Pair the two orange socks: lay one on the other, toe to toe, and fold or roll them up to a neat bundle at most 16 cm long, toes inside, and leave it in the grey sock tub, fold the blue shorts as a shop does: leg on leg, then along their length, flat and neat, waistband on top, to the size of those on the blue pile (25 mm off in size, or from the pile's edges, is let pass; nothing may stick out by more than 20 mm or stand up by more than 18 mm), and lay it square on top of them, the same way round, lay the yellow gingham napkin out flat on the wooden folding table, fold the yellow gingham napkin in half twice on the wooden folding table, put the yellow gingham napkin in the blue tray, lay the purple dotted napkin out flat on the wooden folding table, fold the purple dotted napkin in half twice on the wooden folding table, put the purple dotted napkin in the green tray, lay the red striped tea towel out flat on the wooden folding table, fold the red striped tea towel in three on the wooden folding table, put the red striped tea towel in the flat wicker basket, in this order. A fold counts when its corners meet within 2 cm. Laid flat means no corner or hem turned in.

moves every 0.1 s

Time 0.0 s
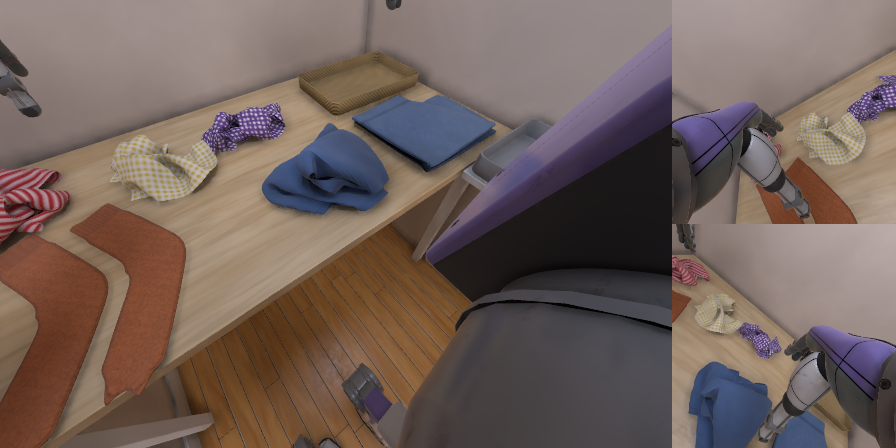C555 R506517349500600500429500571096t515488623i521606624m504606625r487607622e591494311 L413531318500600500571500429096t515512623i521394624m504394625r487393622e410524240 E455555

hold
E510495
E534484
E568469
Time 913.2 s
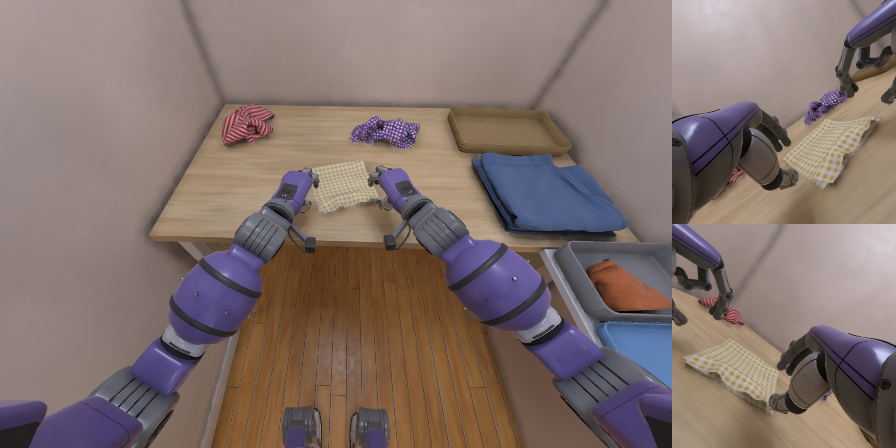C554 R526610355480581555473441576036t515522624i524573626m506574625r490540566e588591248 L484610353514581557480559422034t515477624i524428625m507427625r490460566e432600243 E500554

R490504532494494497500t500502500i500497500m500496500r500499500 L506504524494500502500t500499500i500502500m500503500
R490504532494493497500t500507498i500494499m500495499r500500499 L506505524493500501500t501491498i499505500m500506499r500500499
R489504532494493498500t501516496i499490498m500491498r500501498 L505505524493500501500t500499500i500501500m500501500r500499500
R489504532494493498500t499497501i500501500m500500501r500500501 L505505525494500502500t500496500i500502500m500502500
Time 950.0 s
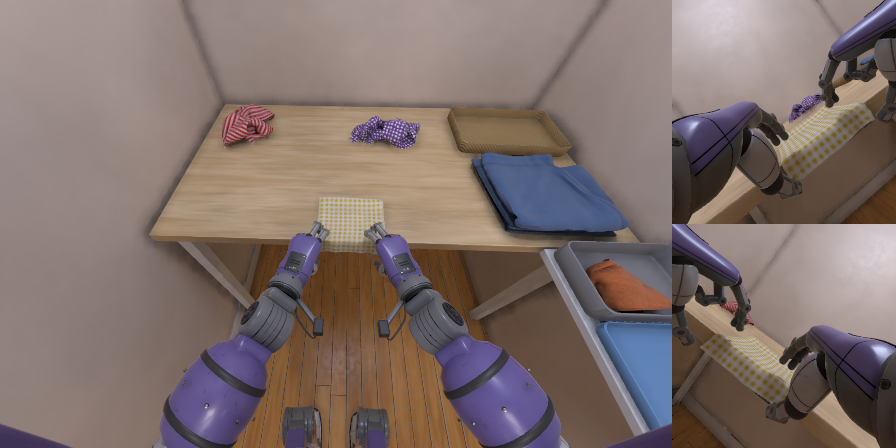C554 R523625321481576561477436573060t515509624i524584626m506585626r490540566e579597211 L490624321518577561478564427060t515490625i523416626m506416625r490460566e437602210 E500554

R499503501 L501503500
R498507502 L502507501
R497508502 L502509502
R498508502 L502508502
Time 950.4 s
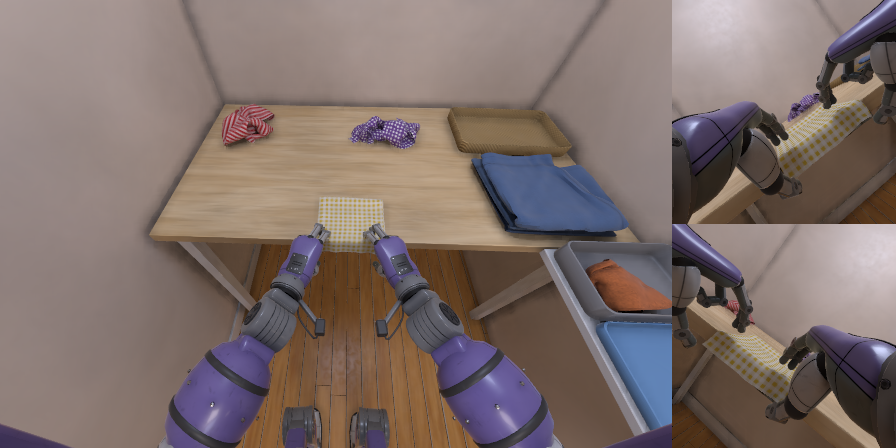C554 R523627321481576561477436573060t515509624i524584626m506585626r490540566e577598211 L491627322518577561478564426060t515491625i523416626m506416625r490460566e438602210 E500554

R499507502 L501506502
R500507502 L500506502
R499506502 L500506503
R499506503 L500507503
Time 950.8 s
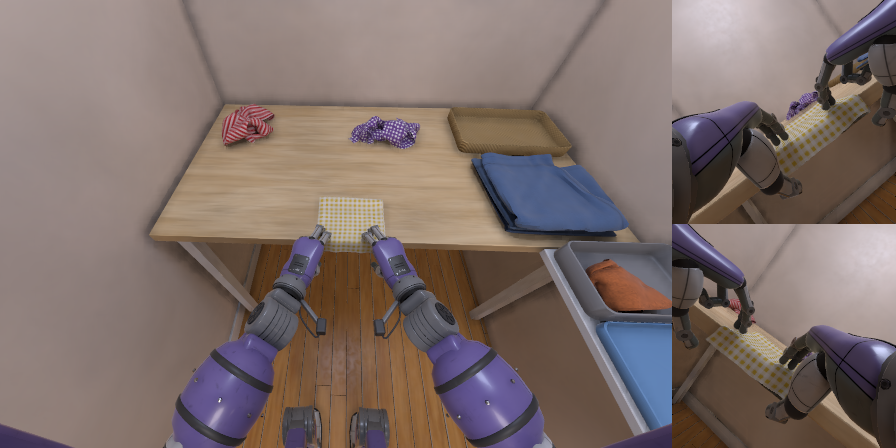C554 R522630322481576562477436573060t515509624i524584626m506585626r490540566e575599211 L491630323518577561478564427060t515491625i523416626m506416625r490460566e440602210 E500554

R500505503 L500506502
R501504503 L500504503
R501503504 L500502504
R500502506 L500501505
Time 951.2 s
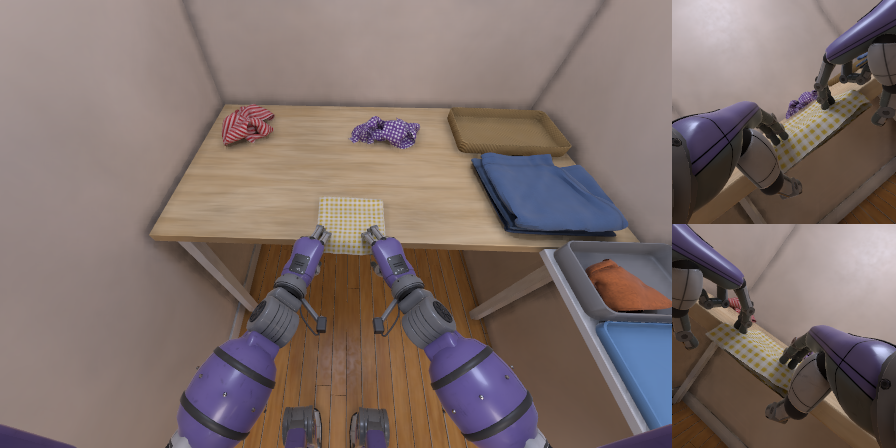C554 R522631324480576562477435573061t515509624i524585626m506585625r490540566e574600212 L491631324518577562478564427060t515491625i523415626m506415625r490460566e441603212 E500554

R500501507 L500501506
R500501507i500499500 L500501507
R500502506i500499499 L500501506i501501500
R500502506m500499500 L500501505
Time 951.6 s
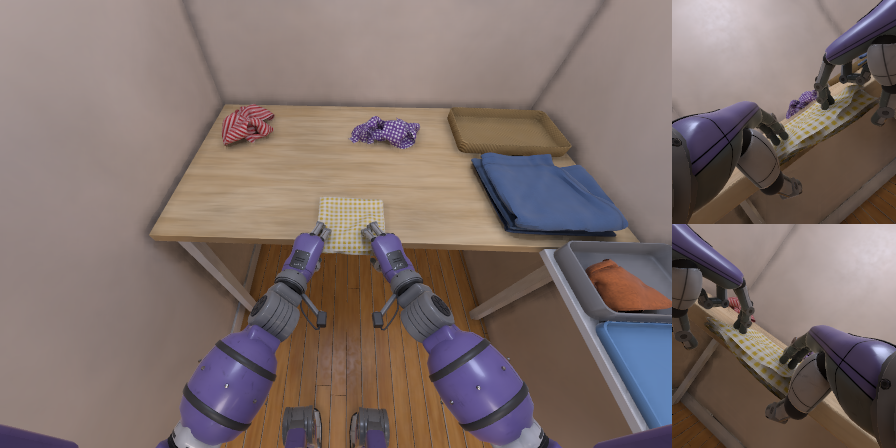C554 R522631327481576562477435573061t515509624i524585625m506585625r490540566e574600215 L491631326518577562478564427061t515491625i524415626m506415625r490460566e441603214 E500554

L500501504
R500501502499500500500i500499500m501499500 Lm500501500
R500501501
Rm500498500
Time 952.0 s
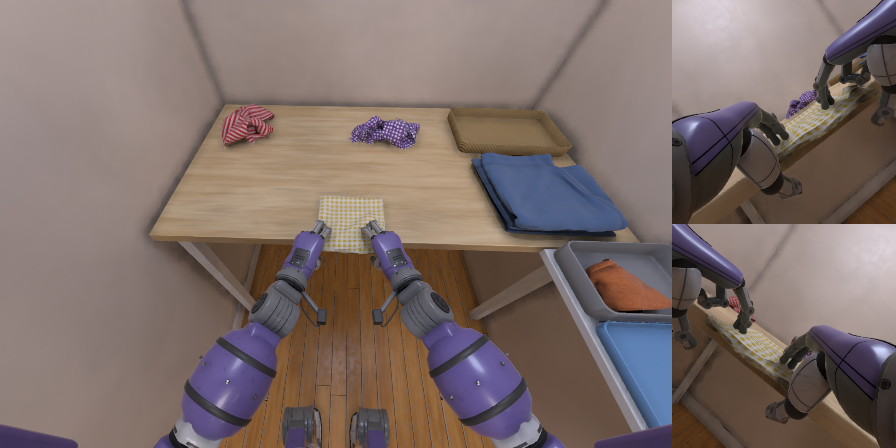C554 R522631328480576562477435573061t515509624i524585625m507585625r490540566e574600216 L491631327518577562478564427060t515491625i524415626m506415625r490460566e441603215 E500554

Li499501500
Ri500499501
Ri500498501
R500501501t500506500i500494500m500494500 L500500501t500495500i500506500m500506500
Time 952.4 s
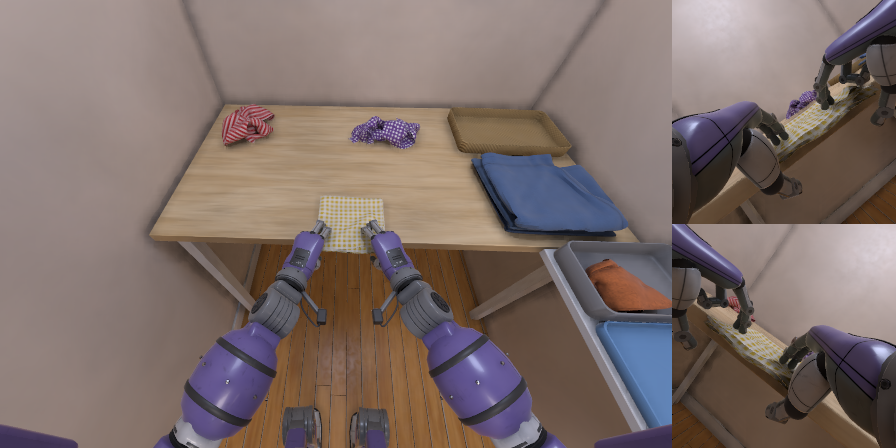C554 R522631328480576562477435573060t515509624i524584626m506585625r490540566e574600216 L491631327518577562478564427060t515491625i524415625m506415625r490460566e441603215 E500554

R500500502t500510500i500491500m500490500 L500499502m500507500
R500500502t500505500i500498500m500497500 L500499503t501491499m500505499r500500499
R500500502t501515498i499492499m499491498r500500498 L500499503t500499500i500502500m500502500r500500501
R500499502t500502500i500495500m499500500r500501500e506499505 L499498502t500497500i500505500m500505500r500500501
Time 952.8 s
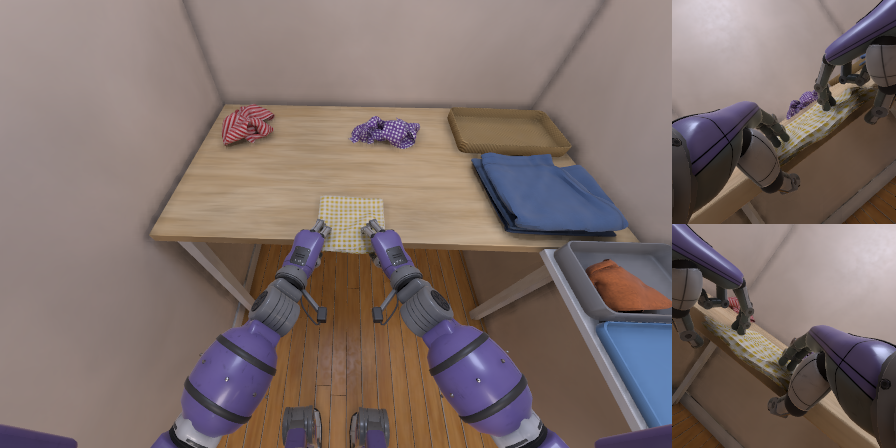C554 R522631328480576562477435573046t515519624i524580625m506580625r490540565e575600217 L491631328519577562478564427049t515483624i524420626m506420625r490460565e441603216 E500554

R500498502t500500501i500495500m500501500r500500501 L499498503t500497500i500505500
Rt500501500m500498500r500500501 L500498503i500505500m500505500
R500500501t501512498i499494499m500493499r500500498 Lt501487498i499507499m500506499r500500498
Rt502520495i499490499m500489498r500500497 Lt500499500i500502500m500502500r500500499
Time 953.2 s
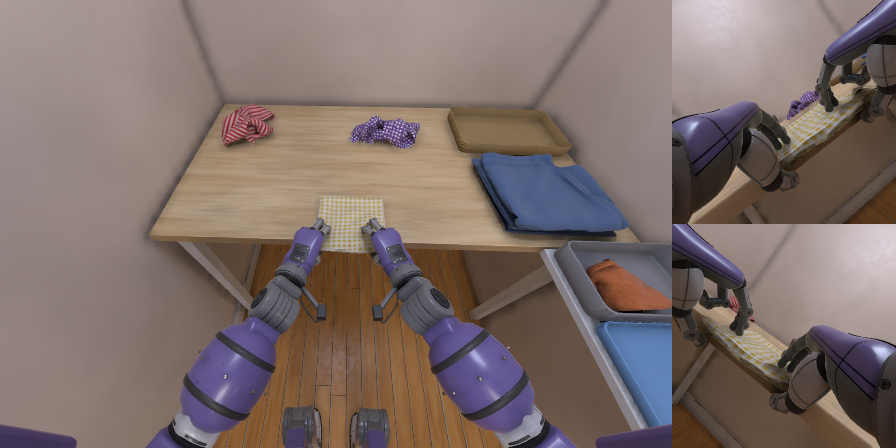C554 R522630329480577561477436573037t515525624i524576625m506577625r490540565e576600219 L491629329518577562478564427038t515478624i524425625m507425625r490460566e440603217 E500554

Rt501514497r500500497 Lt500493499i499506499m500505499r500500499
Rt500504499i499495499m500495499r500500497 Lt499506501i499500500m499500500r500500501
Rt499499501i500497500m500498501r500500497 Li500499500
Rt499499501m500498501r500500497 Lt500500501i500502500m500502500
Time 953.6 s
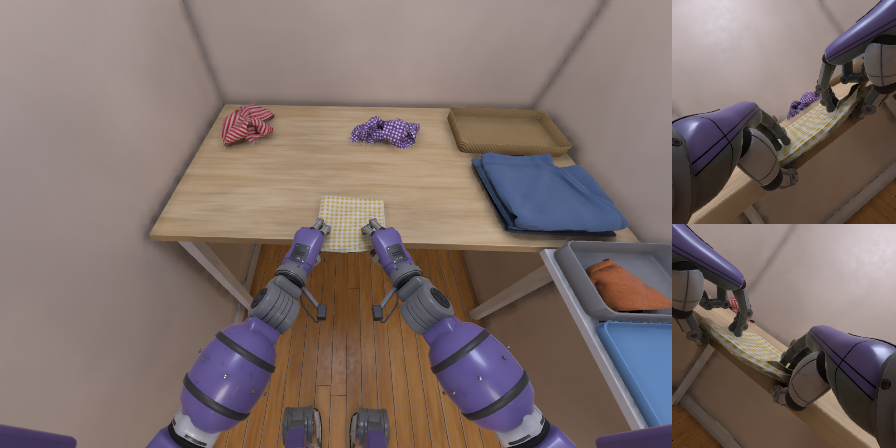C554 R522629329480576561477435573026t516532623i524573625m506573624r490541561e576600219 L491629329518577562478564427039t515479624i523426625m506425625r490460566e440603217 E500554

R501501500t499500500i500496500m500497500r500501499 L500500499t500495500i500505500m500505500
R501501499t499502499m500496499r500501501 L500499499i500505500
R501500498i499496499r500500502 L500499499t500496500i500505500m500505500
R501500497t500502500 L500499498i500506500m500505500
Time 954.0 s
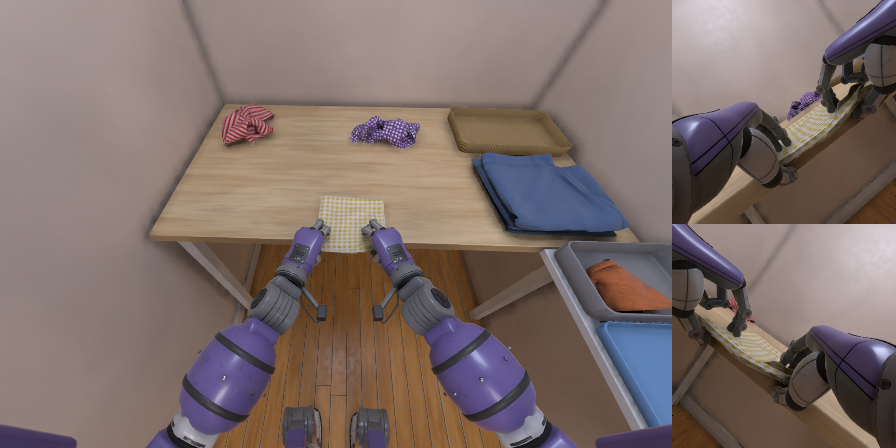C554 R522629328480576561477436573024t516532623i524571625m506571625r490541561e577599218 L491629328518577562478564427031t515474624i524429626m506428626r490460566e440603216 E500554

R500499497 L500499498t500495499i500504499m500503499
R500498498t500502500i500497500m500497500 L500499499t501482495i499510498m500510497r500500498
R500499499t500504500i500496500m500496500 Lt502475491i498514496m499513495r500500497
Rt500505499i500496500r500501499 L500500500t502484495i499510498m499509497r500500497
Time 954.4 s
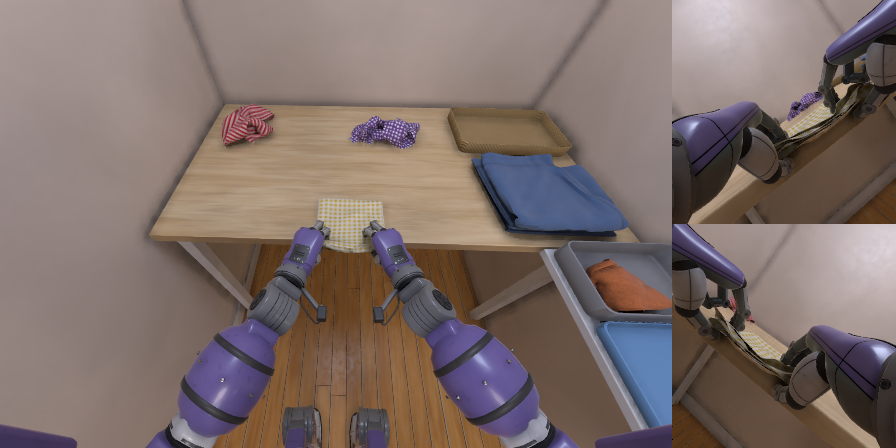C554 R522628328480577561477436573019t516535623i523568625m506569625r490541562e577599218 L492628328519576562478564427007t516458620i523436625m506436624r490460564e439603216 E500554

Rt500505499i500496499m500496499r500500497 Lt501498500i499506499m500504499r500500497
Ri500496499r500500497 Lt500505502i500503500m500500501r500500497
Rt500501500r500501497 Lt499507502r500500497
Rt500499501i500498500 Lt499505502m500500501r500499497
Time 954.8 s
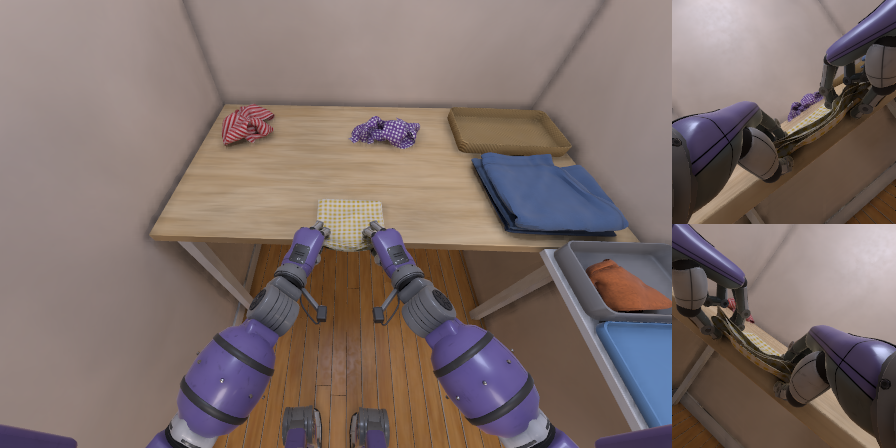C554 R522628328480577561477436573013t516538622i524566625m507567624r490541558e577599218 L492628328519576562478565427009t516461622i524437625m506438623r490460560e439603216 E500554

Rt500498501m500498500 Lt500503502i500502500
Lt500503501i500501500m500499501
Rr500500501 Lm500500501r500500501
Rt500498500 Lr500500502
Rt499497501i500499500r500499502 Lr500500503
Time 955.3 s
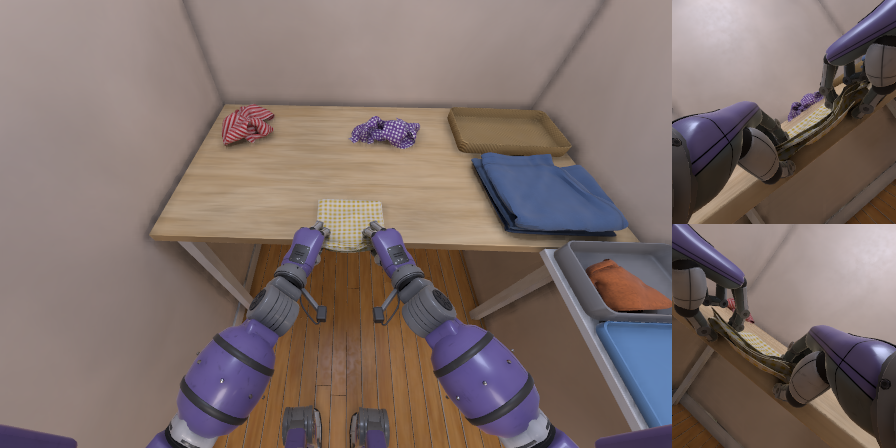C554 R522628328480576561477436573015t516536623i524566625m507567625r490542558e577599218 L491628328519576562478565427014t515465623i524437625m506437625r490459560e439603216 E500554

Rm499499500r500499503 Lt500501501r500500503
Ri499500500r500499503
Rt500499500r500499503 Lm500500501r500501502
Rm500499500
Rt500499500r500500502
Lm500501500r500500501
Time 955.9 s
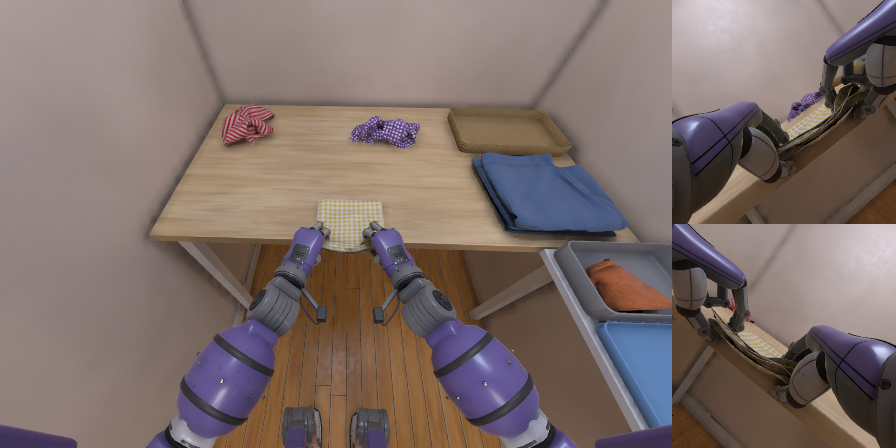C554 R522628328480576561477436573019t515533624i523566625m506567625r490541563e577599218 L491628328518576562478565427015t515466624i524436625m506436625r490460563e439603216 E500554

R500500500t501509497i500495499m500494498 L500501500t500493498i499504499m500504499
R500498500t502521492i499489497m499489496r500500498 L500499500t501485495i499509498m500508497r500499498
R500496500t503527488i498485495m499485494r500500497 L500497500t502479491i498512496m500511495r500500497
R501495500t502519492i499489497m499489496 L500496499t502484493r500500497
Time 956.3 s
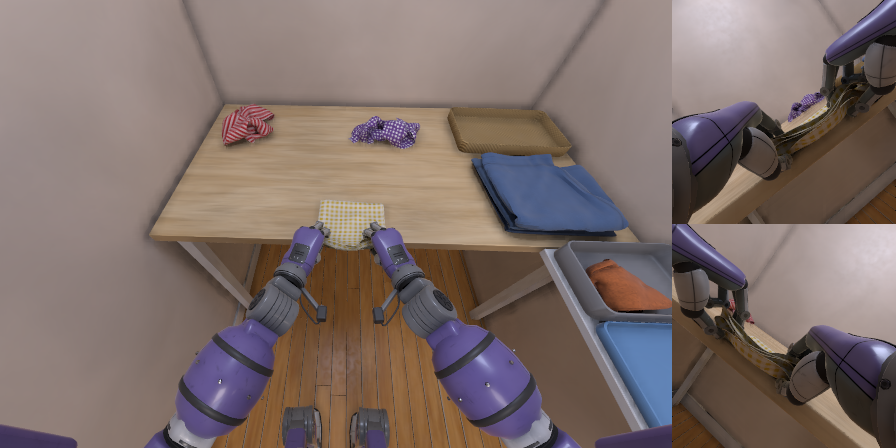C554 R522627327480577561477436573000t516544620i523560624m506559622r490541561e578599218 L492627328519577562478564427000t515455620i524439625m506441623r490459561e439603216 E500554

R501495500t501512495i499493498m500495498r500500497 L499496499t502490496i498510497m499506498r500500497
R501496501t500506498i500496499m500498500r500501498 L499496499t502492497m499506498
R501497501t500502500i500498500m500499501 L500496500i499508498r500499497
Rt499501500 L500498500t501494498i499507498m500505498
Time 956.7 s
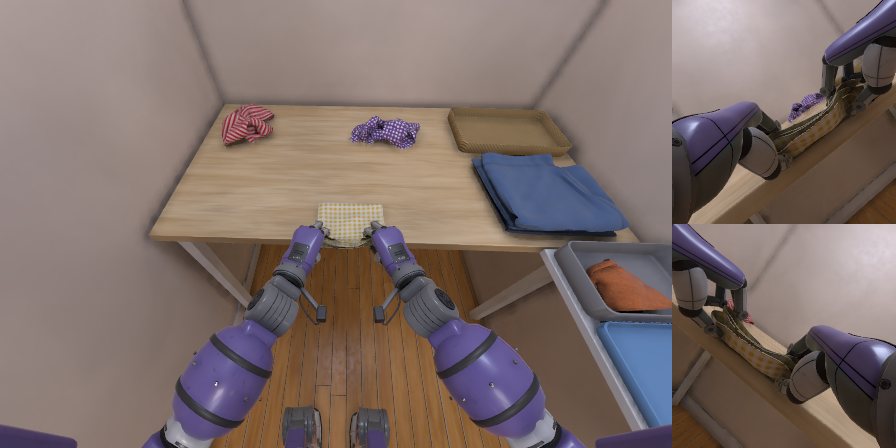C554 R522625327480577561477436573001t517544621i523560624m506560624r490542559e579599218 L492625327518577561478564426000t516455621i524441625m506442624r490459558e438603216 E500554

R501499500t500503499i499496499m500498499r500500501 Lt501496499i499505498m500504499r500499498
Rt500505499i499495499m500497499r499500500 Lt500498500i499504499m500503500r500499498
Rt499501500i500498500m500499500r500501498 Lt500503501i500502499m500501500
Rt499499501i500499500m501500500 Lt500504502i500501500m500499500r500500501
Ri500498500m500499500 Lt500501501i500502500m500501500
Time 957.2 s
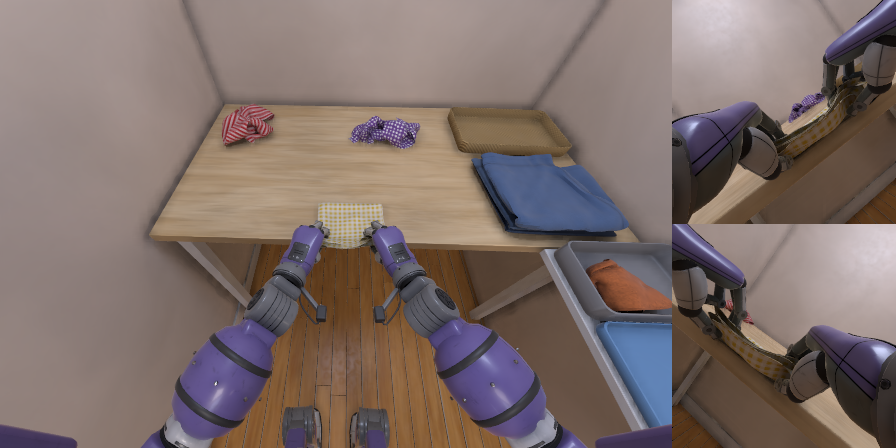C554 R522625327481577561477436573001t516543622i523560625m506559624r490543558e579598218 L491625327518577561478564426001t516458622i524442625m506442624r490458556e438603216 E500554

R500499500t499501500m500499500r500500499 Lt500498500m500501500
L500499500i500502499
R500499500i500498499m500498499 Lt500497499i499503499m500502499
R500498500t500502499 L500499500r500500499
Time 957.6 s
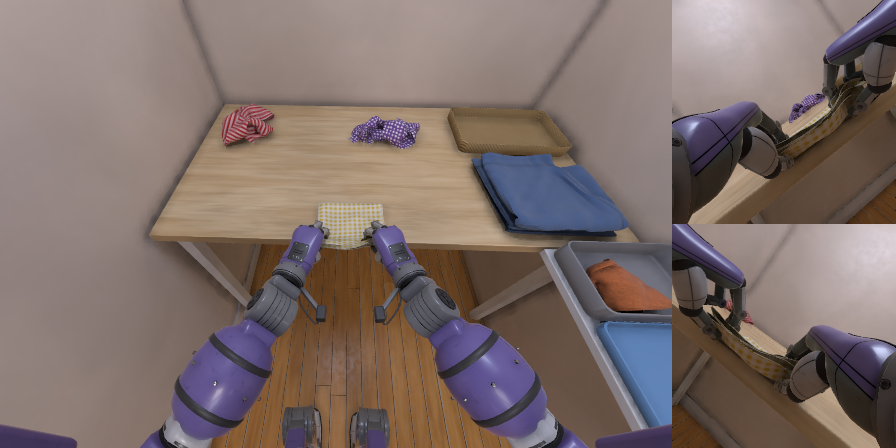C554 R522625327480577561477436573001t516543623i523559625m506559624r490543557e579598218 L491625327518577561478564427000t516458623i524443625m506443624r490458557e438603216 E500554

L500498500
R500499500 Lm500501500
hold
hold
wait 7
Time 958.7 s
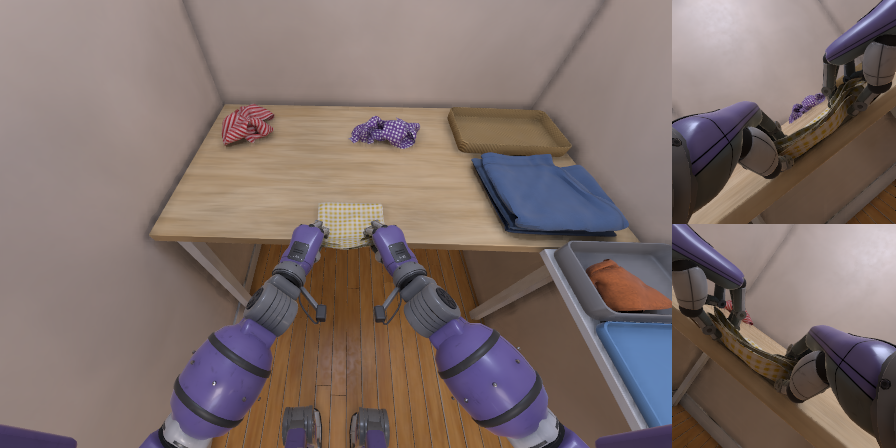C554 R522624327480577561477436573001t516543622i524559625m506559624r490543557e580598218 L491624327518577561478564427000t516458623i523443625m506443624r490458556e437603216 E500554

R500494503499500500500 L500494502498500500500
R500488506497500499500 L500488506497500501500
R501480510494500498500m500499500 L499480510495500502500t500496499i500503499m500502499r500499500
R502475512493500498500t500503500i499497500m500498500 L499475512493500502500t500497499
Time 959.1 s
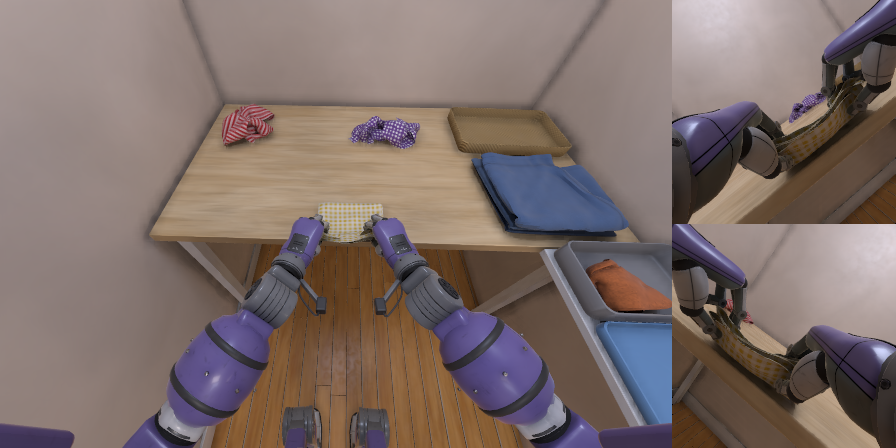C554 R522620329482580558476439576001t516543622i524559625m506559624r490543557e585596225 L491620329517579558477561424000t516458623i523443625m506443624r490457556e434602222 E500554

R501473513492500498500 L499473513492500502500t500496499e483495537
R501473514492500498500t500505499i499496499 L499473514492500502500t500495498i499504499m500503499
R501473514492499498500t500508497i499494498m500496498r500501499 L499473514492501502500t500493498i499505499
R501473515492499498500t500509497i499493498m500495498 L499473515492501501500t501491497i499506498m500504498r500500499
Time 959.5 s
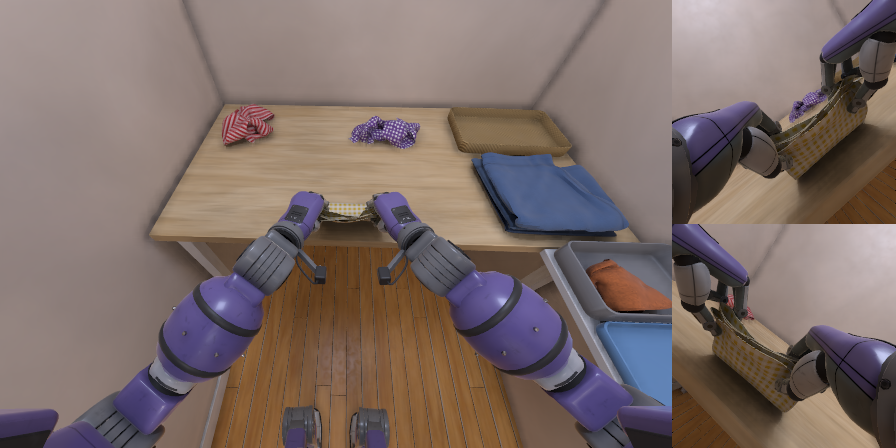C554 R523609334484586548475449582000t516543623i523559625m506558625r490543556e591591240 L491608335515586549476551417000t516458623i524443625m506443624r490457556e429600237 E500554

R502474517491499499500t500511496m500494498 L498474516491501501500t501489496i499507498m500505498
R501474517491499499500t501512495i499492497m500493497 L498474516491501501500t501487495i498508497m500507497
R501473515493500499500t501513495i499491497e503484533 L498473514493501501500
R501473511494500499500m499493497 L498473510494500501500i498509497
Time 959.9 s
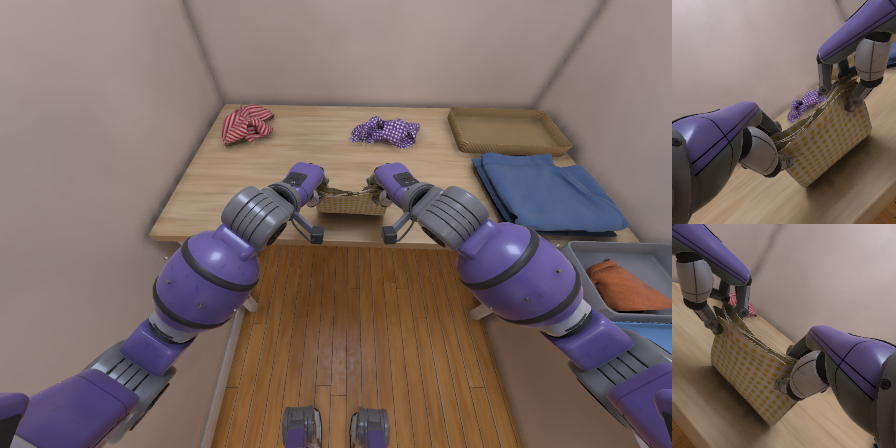C554 R523598340485591538473460587000t517544623i524558625m507558625r490543556e592585255 L491598340515591538474540412000t516457623i523443625m507444624r490457556e429596253 E500554

R502471507495500500500 L498471506495500501500
R502471503497500500500 L499471502497500500500
R501471500498500500500 L499471500498500500500
R501471499 L498471499498500500500
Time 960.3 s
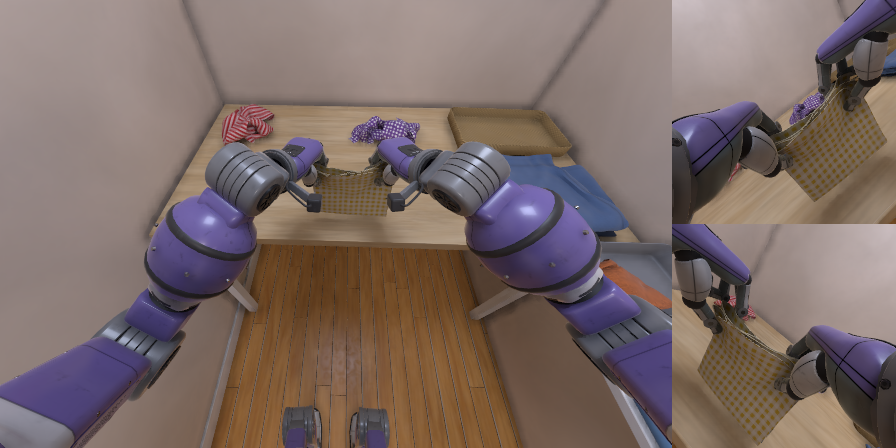C554 R523586342485593532472465589000t517544623i524559626m506558625r490543556e592580264 L491585341515593533473535411000t516457623i524443626m507444624r490457556e431592263 E500554

R502477500499500500500m500493497 L498477499
R502482500499500500500 L499483500
R502490500 L499491500
hold
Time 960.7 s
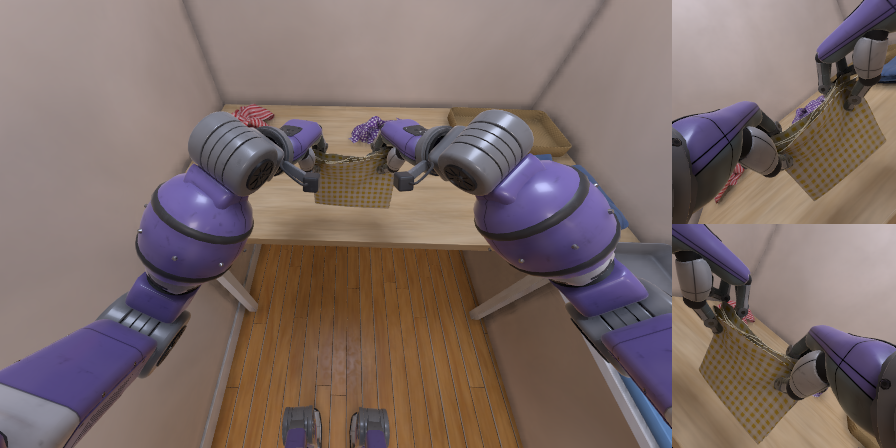C554 R523578341485594531472466590000t517544623i524559626m507557625r490543556e592578267 L491578340515594531473534410000t516457623i524442626m507444624r490457556e432590267 E500554

hold
hold
hold
hold
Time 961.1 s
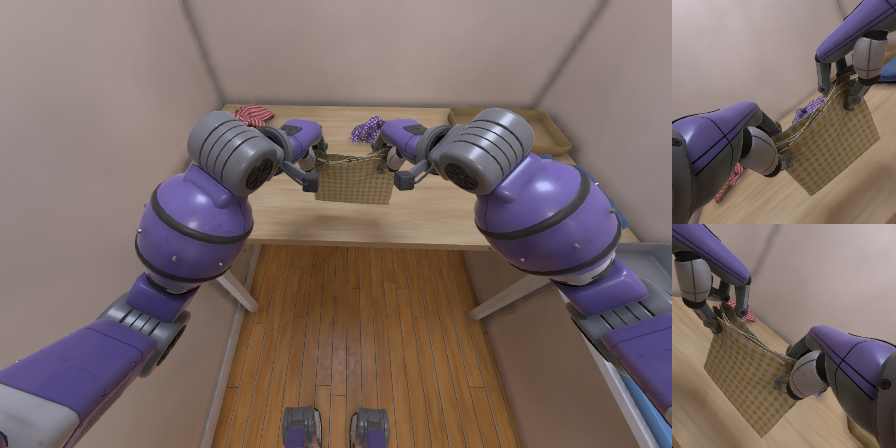C554 R523578341485594531472466590000t517544623i524559626m507557625r490543556e592578268 L491578340515594531473534410000t516457623i524442626m507444624r490457556e432590267 E500554

L498500501
hold
hold
hold
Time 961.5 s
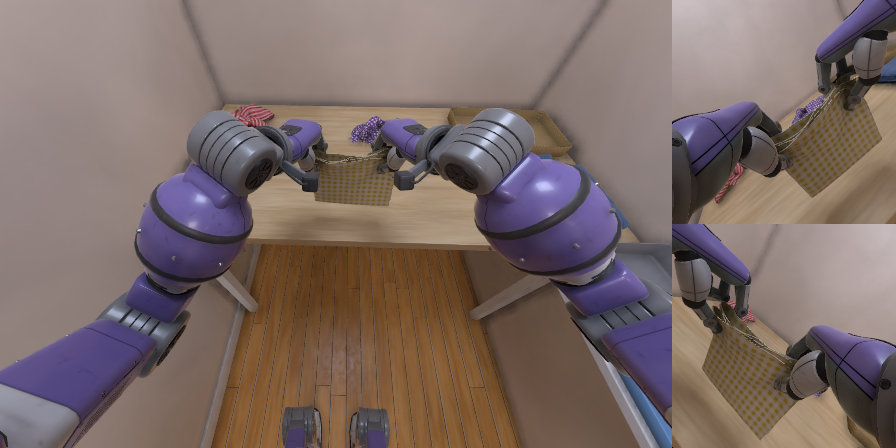C554 R523578341485594531472466590000t517544623i524559626m507557625r490543556e592578268 L491578340515594531473534410000t516457623i524442626m507444624r490457556e432590267 E500554

hold
hold
hold
hold
